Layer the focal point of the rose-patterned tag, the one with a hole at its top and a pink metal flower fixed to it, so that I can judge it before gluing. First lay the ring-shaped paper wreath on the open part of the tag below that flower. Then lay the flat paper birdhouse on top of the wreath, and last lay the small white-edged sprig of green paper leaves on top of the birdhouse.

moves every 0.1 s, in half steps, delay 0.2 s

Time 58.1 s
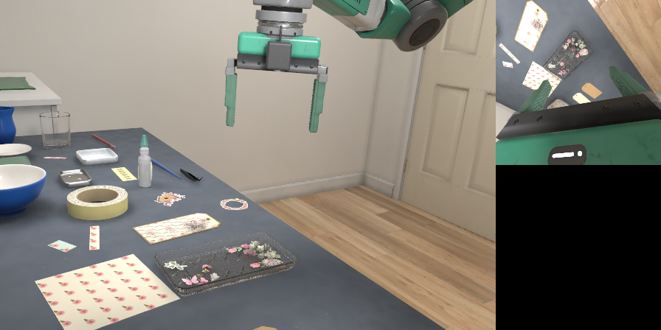C518 R512542415499600501600501497110e575498473

hold
B500496500
B500486500
B500471500
B499457500
B499446501
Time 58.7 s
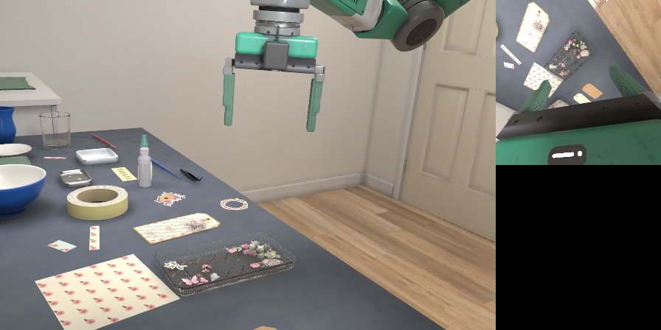C518 R511542418499600501600501497110e574498474

B500439501
B500436501
B499436500
B499442500
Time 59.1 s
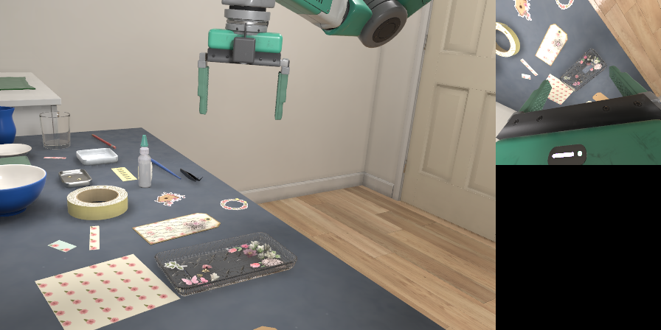C518 R499542437499600501600501497110e564498492

B499450500
B499461501
B500475501
hold
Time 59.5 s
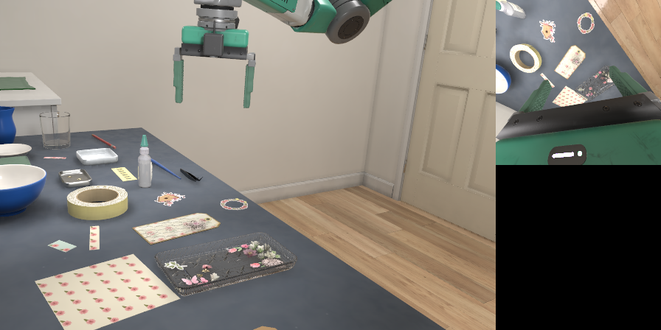C518 R488542456499600501600501497110e551498513

hold
hold
hold
hold
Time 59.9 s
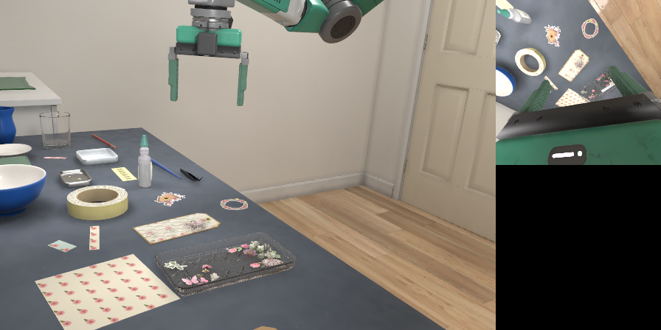C518 R485542461499600501600501497110e548498518

hold
R529492534500494500460
R557486567498490498460
R575486587498488498466e563536577
R567484579498488498500e551514587
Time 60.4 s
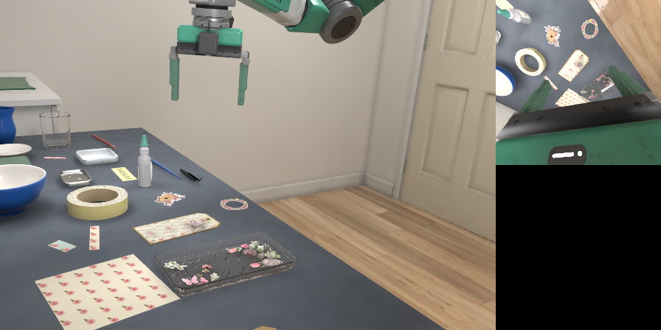C518 R487541462498600501600502499100e550500520

R545490553e529500560
R520496522e510498526
hold
hold
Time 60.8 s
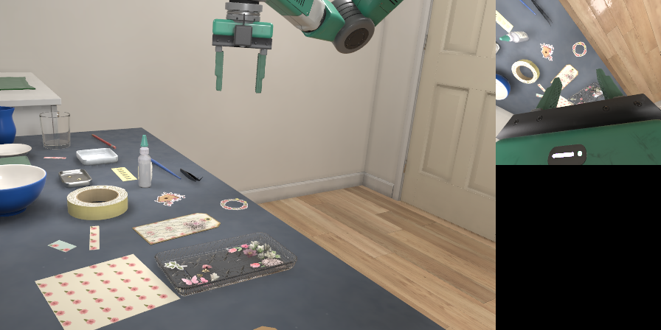C518 R499538478499600500600501506066e560504535

hold
hold
R500502500
R500510500e500510500
R500520500e500522500
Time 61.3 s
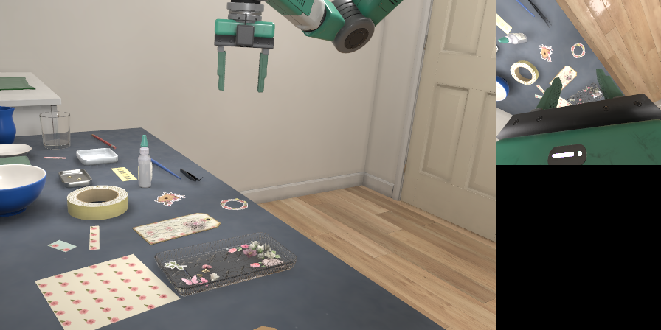C518 R500538478500600500600500506066e560504535

R500532500e500532500
R500540500e500538500
R500550500e502544498
R500552500e504548498
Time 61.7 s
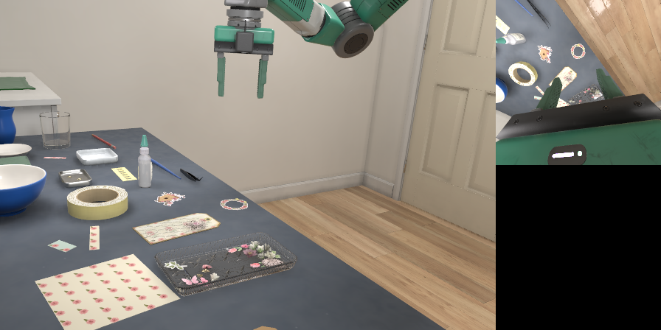C518 R500542478500600500600500506066e560508535

R500550500e502546498
R500544500e500544500
R500542500e500544500
R500544500e500544500
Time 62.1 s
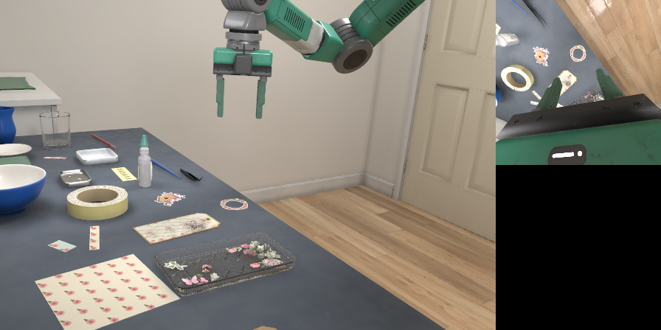C518 R500552478500600500600500506066e561517535

R500542500e500542500
R500540500e498540500
R500540500e500542500
R500542500e500542500
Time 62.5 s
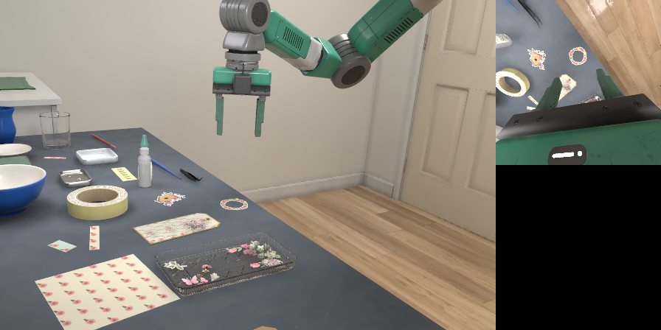C518 R500560478500600500600500506066e561526535

R500544500e500544500
R500544500e500544500
R500542500e498544500
R500544500e500544500
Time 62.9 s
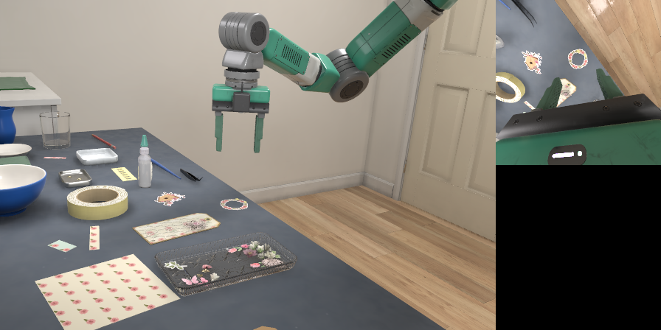C518 R500570478500600500600500506066e561535535

R500542500e500544500
R500544500e500544500
R500544500e500544500
R500542500e500542500
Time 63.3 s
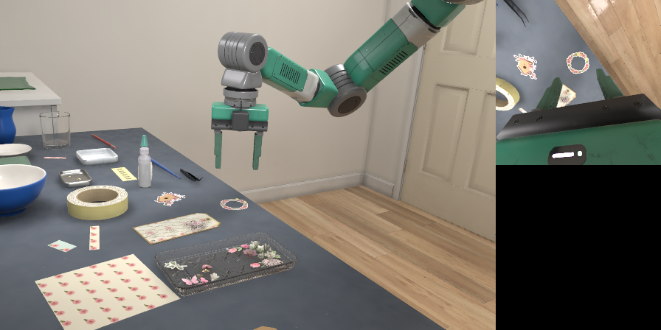C518 R500579478500600500600500506066e561544535

R500542500e500542500
R500540500e498542500
R500534500e496540502
R500522500e496530502
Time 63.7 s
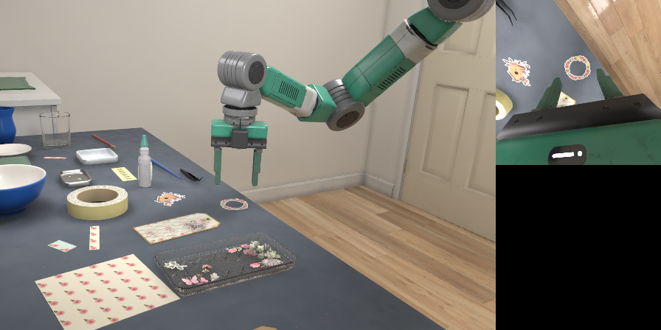C518 R500588478500600500600500506066e561553535

R500512500e498516500
R500504500
hold
hold
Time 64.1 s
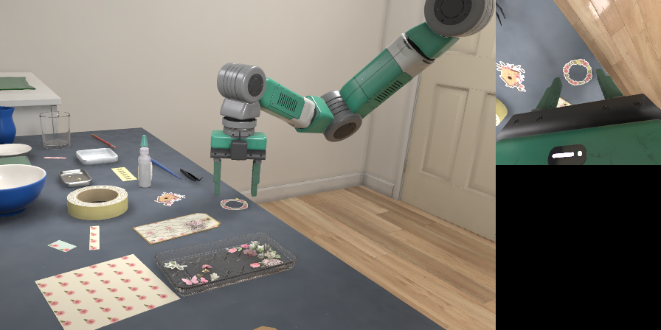C518 R500593478500600500600500506066e560559535

hold
R500502500
R498506498
R496510498e490490508
R498512498500498498500e488486512
R498510502e492490512
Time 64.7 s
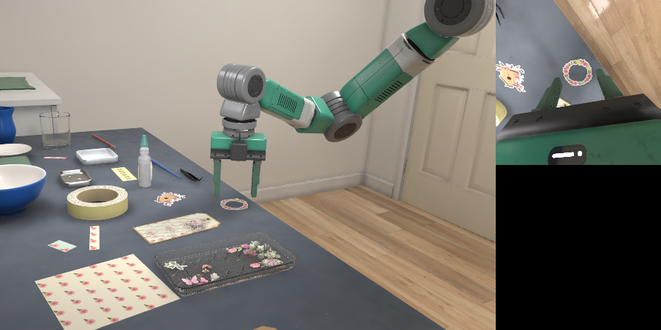C518 R500593478500600500600500506066e560559535

R500512500500500500500e500498504
R500512500
R500512500
R500512500
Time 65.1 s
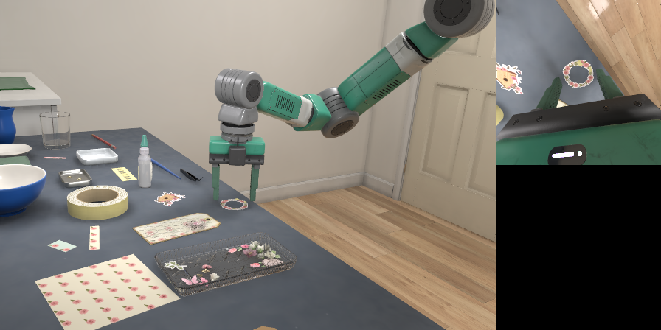C518 R499596478500600500600500507066e558557537

R500512500
R500512500
R500512500
R500500500
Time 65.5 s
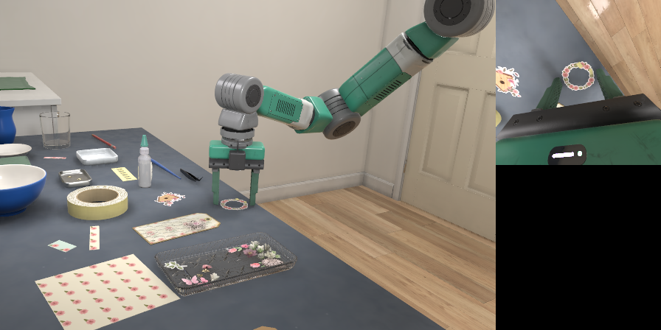C518 R499598478500600500600500507066e559558537

R502500500
hold
hold
hold
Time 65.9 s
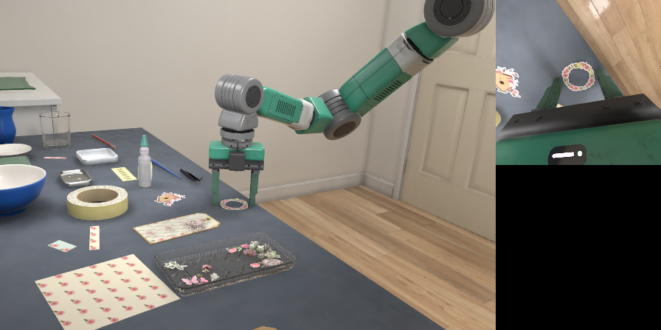C518 R499598478500600500600500507066e560558537

hold
R500502498
R500504498500500500497
R500504498500500500496
hold
R502504500500500500497
R502504500
